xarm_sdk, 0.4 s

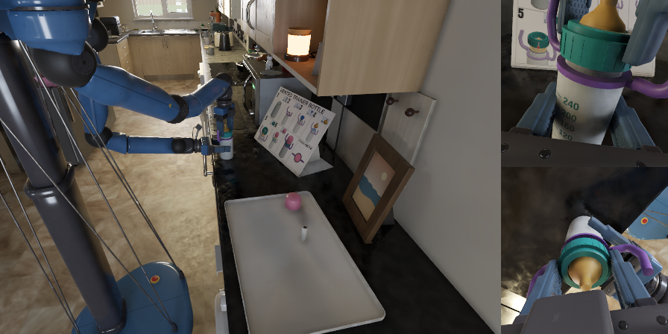R 531 209 137, 0 1 -100, -79 -61 0, 60. L 534 209 62, 99 -14 -10, -14 -99 0, 60. Base. Camera 231 -937 682, 29 80 -53, 94 -34 1
right.set_servo_cartesian([530.8, 209.5, 137.5, -179.9, 0.4, -52.5])
right.set_gripper_position(546)
left.set_servo_cartesian([534.1, 208.8, 61.9, 179.6, -84.4, -7.7])
left.set_gripper_position(542)
base.move(0.0, 0.0, 0.0)

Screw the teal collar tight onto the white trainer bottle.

right.set_servo_cartesian([530.9, 208.5, 137.0, -180.0, 0.1, -101.3])
right.set_gripper_position(466)
left.set_servo_cartesian([535.1, 208.7, 62.2, 180.8, -84.5, -8.7])
left.set_gripper_position(461)
base.move(0.0, -0.1, 0.0)
